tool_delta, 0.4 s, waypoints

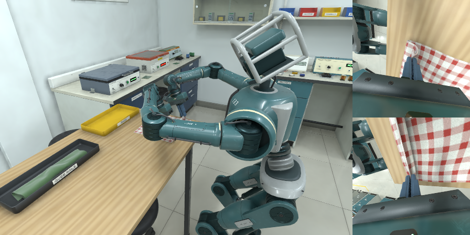R 40 523 1047, 36 92 -17, -82 40 40, 2. L -43 524 891, 38 91 -15, -82 41 40, 2. Base. Camera 578, 0 46 89, 100 0 0

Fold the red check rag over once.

R500551507508500500502 L500551507507500500498 B500500500
